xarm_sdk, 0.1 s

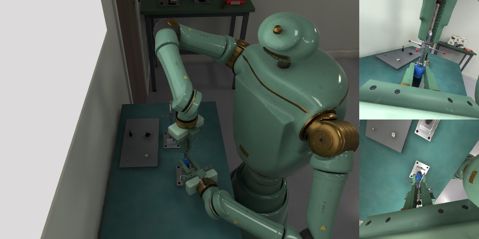R 406 -6 172, 0 -1 -100, -96 -28 0, 12. L 406 -7 92, 8 -99 -10, -100 -8 0, 24. Base. Camera 665 535 895, -29 -65 -70, -91 41 -1
right.set_servo_cartesian([405.7, -5.8, 171.5, 179.9, -0.4, -73.8])
right.set_gripper_position(93)
left.set_servo_cartesian([405.7, -6.6, 91.6, -178.6, -84.2, -86.6])
left.set_gripper_position(183)
base.move(0.0, 0.0, 0.0)

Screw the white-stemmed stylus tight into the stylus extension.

right.set_servo_cartesian([406.1, -5.9, 170.2, 180.1, 0.0, -103.8])
right.set_gripper_position(71)
left.set_servo_cartesian([406.2, -6.7, 91.2, -179.9, -84.0, -85.2])
left.set_gripper_position(2)
